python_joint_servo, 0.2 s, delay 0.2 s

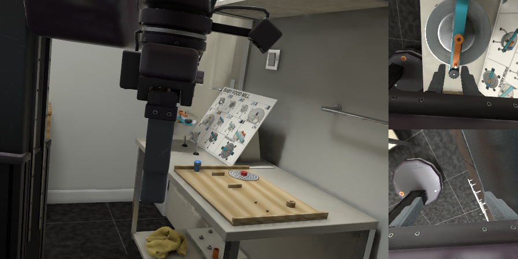R joints 30 129 -57 144 -52 5 117, 211 -402 250, 0 0 -100, 0 -100 0, 110. L joints 61 108 -83 91 -70 8 6, 254 632 209, 0 0 -100, 93 37 0, 27. Torso joints 828. Base. Camera 222 -759 360, 6 98 -18, 99 -3 13
right.servo_j([0.520, 2.251, -0.995, 2.506, -0.906, 0.088, 2.045])
right.gripper.move(0.110)
left.servo_j([1.073, 1.886, -1.443, 1.582, -1.216, 0.142, 0.107])
left.gripper.move(0.027)
torso.move(0.828)
base.move(0.000, 0.000, 0.000)

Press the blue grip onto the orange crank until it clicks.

right.servo_j([0.519, 2.249, -0.996, 2.506, -0.906, 0.085, 2.045])
left.servo_j([1.095, 1.836, -1.521, 1.839, -1.143, 0.015, 0.392])
left.gripper.move(0.038)
